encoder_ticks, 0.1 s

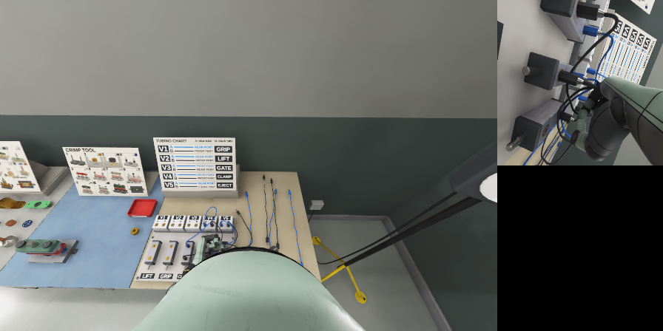R joints -74 -19 108 -71 -94 18, 352 116 87, 44 -79 -41, 87 49 0, 0, tips 23 46 129, 25 63 131, 8 53 79, -13 51 70. Torso joints 705. Base. Head 0 49. Camera 108 0 903, 66 0 -75, 0 -100 0
1208,1827,3281,1245,974,2251,0,23,46,129,25,63,131,8,53,79,-13,51,70,705,0,0,2048,2049,2603

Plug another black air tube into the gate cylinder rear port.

1207,1828,3280,1245,974,2251,12,22,33,131,23,80,131,8,52,88,-13,48,78,705,0,0,2048,2050,2603
